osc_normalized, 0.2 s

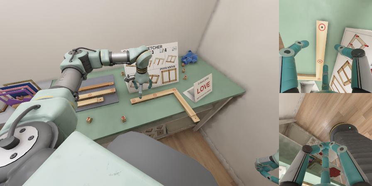R 331 -349 960, 0 0 -100, -82 57 0, 0, tips 0 -5 146, 5 3 147, -5 3 147. L 509 234 938, 0 0 -100, 16 99 0, 85, tips 0 36 147, 50 -29 147, -50 -29 147. Base. Head 27 48. Camera 94 36 1422, 59 30 -75, 45 -89 0

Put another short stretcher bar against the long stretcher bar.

[0.000, 0.003, 0.001, 0.000, 0.000, 0.000, 0.33, 0.000, 0.000, 0.000, 0.000, 0.000, 0.000, 0.000, 0.000, 0.000, 0.000, 0.003, -0.001, 0.000, 0.000, 0.000, -0.20, 0.000, 0.000, 0.000, 0.000, 0.000, 0.000, 0.000, 0.000, 0.000, 0.026, -0.069, 0.106, 0.000, 0.000]
